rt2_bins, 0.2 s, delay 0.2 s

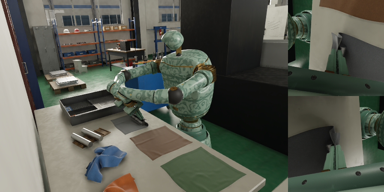R 497 -79 57, -48 0 -88, -88 0 48, 2. L 498 70 58, -48 0 -88, 88 0 -48, 2. Base. Camera 1021 1025 570, -48 -82 -32, -85 52 -7

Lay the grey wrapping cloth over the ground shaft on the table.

0 131 128 125 128 134 128 255 132 128 124 128 135 130 243 128 128 128
